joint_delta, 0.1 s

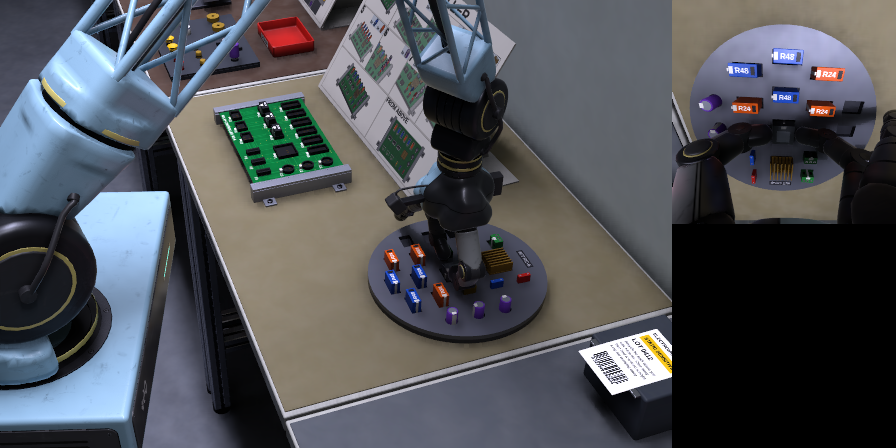R joints -27 41 10 115 -15 25 -56, 541 341 29, 0 0 -100, -26 97 0, 27, tips 0 -27 158, 30 125 157, 0 24 160, -30 125 157. Torso joints 580. Camera 346 -684 919, 2 79 -62, 100 -3 0

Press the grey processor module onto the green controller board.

R498505498499498495502499i500501500m500500500r500499500
